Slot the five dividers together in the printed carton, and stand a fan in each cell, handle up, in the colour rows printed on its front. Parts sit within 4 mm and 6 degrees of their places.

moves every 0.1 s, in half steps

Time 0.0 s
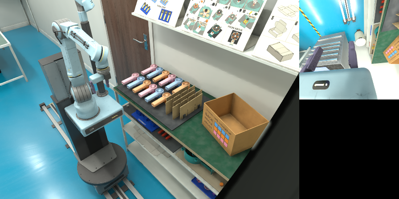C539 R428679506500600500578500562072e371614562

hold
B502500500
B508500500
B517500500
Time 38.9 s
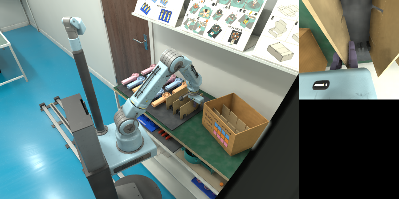C539 R554754544500600500438500578015e517642503

hold
R500498500500500500485
hold
hold
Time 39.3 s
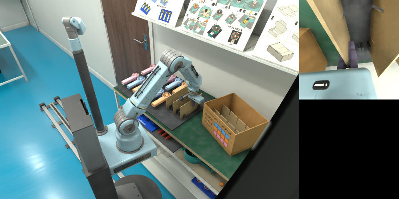C539 R554754544500600500438500578003e517642503

hold
hold
R499500502
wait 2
R501472503
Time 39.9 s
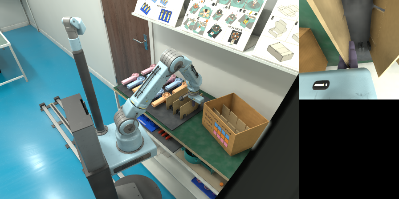C539 R554754544500600500438500578002e517642503

R503442503
R500424500
R498414499e467464470
R500400500
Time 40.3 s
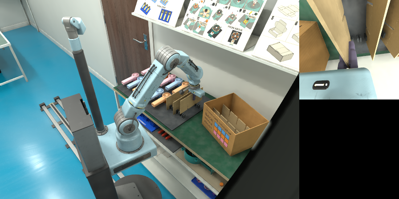C539 R554738544500600500438500578002e511635498

R501388498
R508384493499502502500
R524392480499506502500
R554430454500514500500
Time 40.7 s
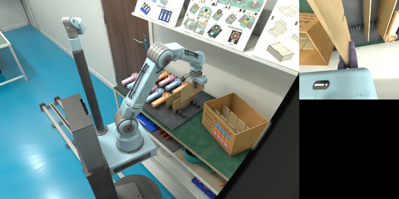C539 R557713542500600500439500579002e502628493

R578470430500522500500
R590494418500526500500
R592500419500528500500
R591500420500526500500
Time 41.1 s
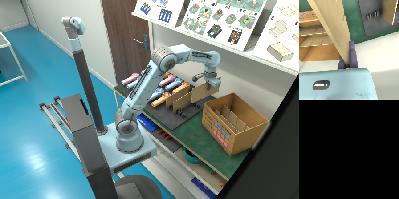C539 R575709526500600500455500589002e509631487

R589500420500526500500
R591500416500528500500
R588500417500526500500
R583500419498524499500
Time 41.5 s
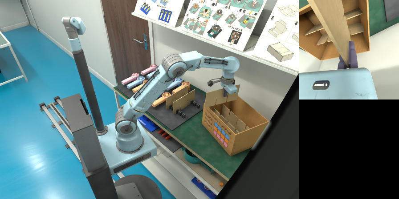C539 R592709510499600500472499596002e520639483

R573498426498522499500
R557498442501518498500
R540502459501514498500
R521502477
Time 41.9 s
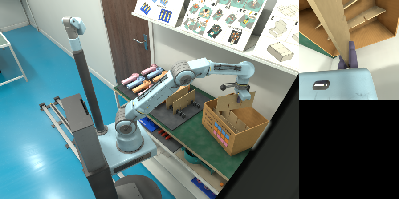C539 R608709494500600500488500599002e528647479

hold
hold
R500500500
R500500500
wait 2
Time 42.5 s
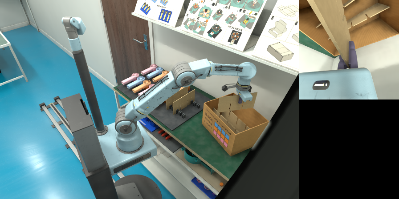C539 R609709493500600500489500599002e529648479

hold
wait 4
R499522502
R499542502e508508493
R499552502500496500500e509510491
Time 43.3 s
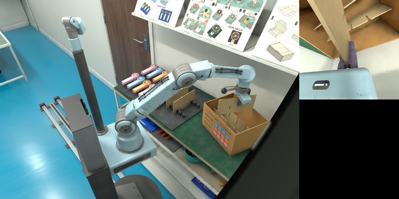C539 R609715494500600500488500599002e530649478

R498554499500490500500e510510493
R498556504500486500500e511512494
R499556502500486500500
R500552500500492500500
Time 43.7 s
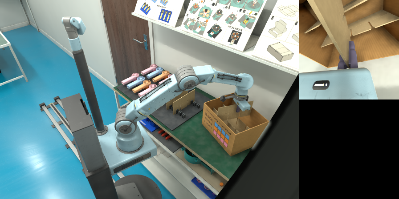C539 R608728494500600500479500598002e532652477

R500548500500496500500
R499548502500496500500
R499548502500494500500
R499544502500482500500
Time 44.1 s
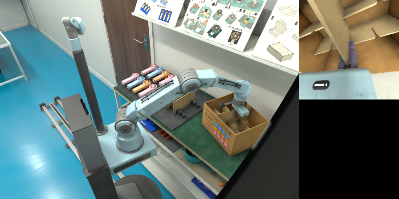C539 R608738494500600500474500597002e535655477

R497546503500470500500
R498548504500480500500
R499546502501494498500
R499530502
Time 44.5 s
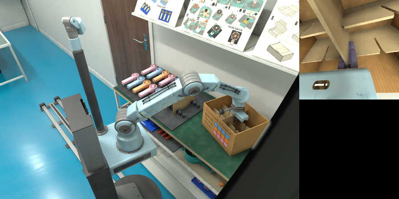C539 R608748495500600500462500593002e538659476

R500510500500500500500
hold
hold
R501520498
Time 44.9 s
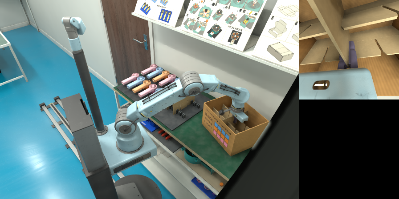C539 R608749495500600500462500593002e538660476

R502540496
R502538496
R501522498
R500510500
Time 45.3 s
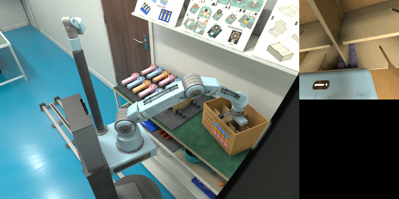C539 R608755494500600500462500593002e540663476

hold
hold
R500506500500500500514
R500506500500500500509
hold
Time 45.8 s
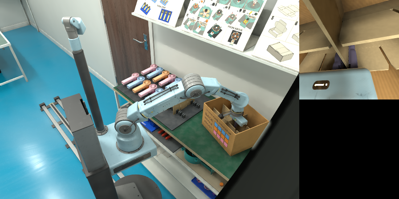C539 R608756494500600500462500593015e540664476

hold
hold
hold
R498490504
R497480507
